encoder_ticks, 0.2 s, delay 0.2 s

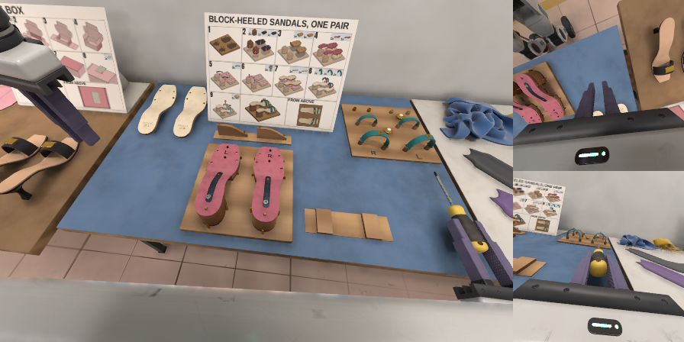R joints -66 20 28 124 -162 -21 18, 311 -438 45, 100 -7 -6, -7 -100 0, 32. L joints 117 69 -103 107 103 -100 23, 410 360 180, 0 0 -100, 26 97 0, 19. Torso joints 356. Head 3 55. Camera 142 3 464, 57 3 -82, 5 -100 0
1292,2277,2368,3459,201,1804,2249,32,3382,2838,881,3270,3216,914,2307,19,356,2079,2672

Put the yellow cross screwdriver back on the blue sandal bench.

1295,2271,2367,3452,184,1799,2262,0,3383,2838,881,3269,3216,913,2307,19,356,2079,2672
